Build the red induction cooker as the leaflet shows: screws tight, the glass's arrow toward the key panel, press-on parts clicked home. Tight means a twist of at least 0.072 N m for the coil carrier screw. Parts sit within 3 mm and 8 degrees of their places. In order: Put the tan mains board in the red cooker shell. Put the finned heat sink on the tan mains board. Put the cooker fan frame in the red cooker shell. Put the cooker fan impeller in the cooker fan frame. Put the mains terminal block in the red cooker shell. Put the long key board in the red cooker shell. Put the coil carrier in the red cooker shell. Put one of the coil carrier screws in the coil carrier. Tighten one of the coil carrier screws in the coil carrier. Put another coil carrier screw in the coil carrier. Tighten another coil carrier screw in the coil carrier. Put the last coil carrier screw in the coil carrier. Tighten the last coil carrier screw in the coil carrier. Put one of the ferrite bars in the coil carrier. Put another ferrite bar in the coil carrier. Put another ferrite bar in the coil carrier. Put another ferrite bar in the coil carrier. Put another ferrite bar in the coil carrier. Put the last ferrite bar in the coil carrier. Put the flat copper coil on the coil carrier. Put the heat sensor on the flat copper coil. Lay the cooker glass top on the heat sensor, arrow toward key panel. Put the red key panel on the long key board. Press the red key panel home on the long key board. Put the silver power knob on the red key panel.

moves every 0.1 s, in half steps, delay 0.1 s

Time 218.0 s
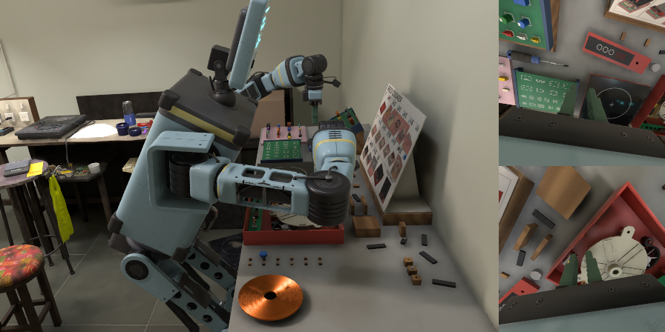C523 R552652523499600500443500418016e532609449 L554623632500600500489500401021e502596683

R539502429500432500500
R539502429500432500500e477492454
R540500431500432500500e478490459
R540498431500434500500e479490463
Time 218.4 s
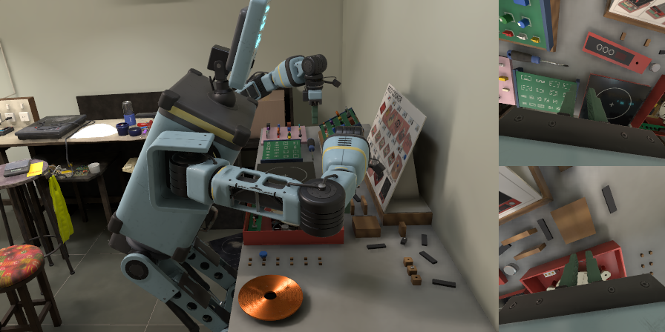C523 R560652508499600500490500400016e527608439 L554623631500600500489500401021e502596683

R540500431500432500500
R539500429500432498500
R540500431500432498500
R540500431500432500500
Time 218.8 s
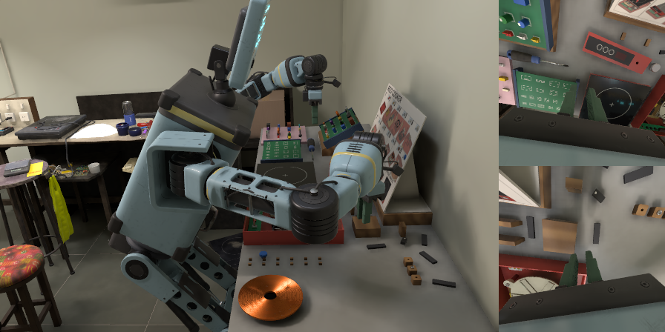C523 R569652493500600500539500408016e522607432 L554623632500600500489500401021e502596683

R538502432500432500500
R539500429500432500500
R540500431500434500500e489490486
R540502431500434500500e492488489
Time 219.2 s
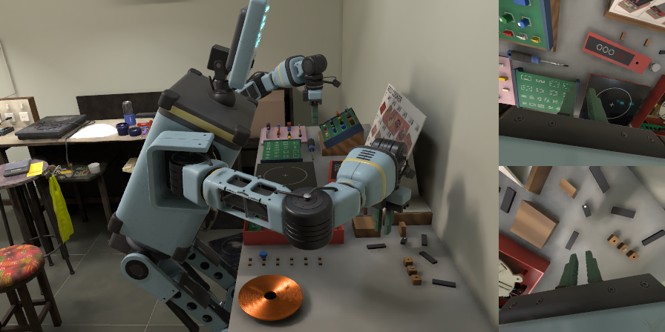C523 R577652478499600501578501438016e519606428 L554623631500600500489500401021e502596683

R538504432500432498500
R536508434500436498500
R533514441498442500500
R523522461498460500500
